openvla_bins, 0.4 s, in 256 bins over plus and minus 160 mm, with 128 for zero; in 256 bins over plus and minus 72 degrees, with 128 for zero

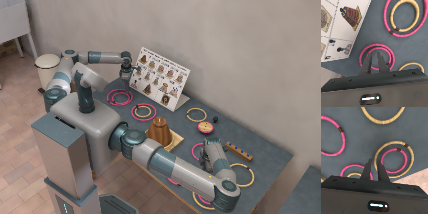R 235 371 1645, -4 75 67, 20 66 -73, 21. L -227 -113 2125, -4 75 66, -6 66 -75, 21. Base. Camera 1410, 4 -74 -67

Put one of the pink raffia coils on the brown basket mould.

128 128 128 128 128 128 42 104 108 167 128 130 130 43 128 128 128
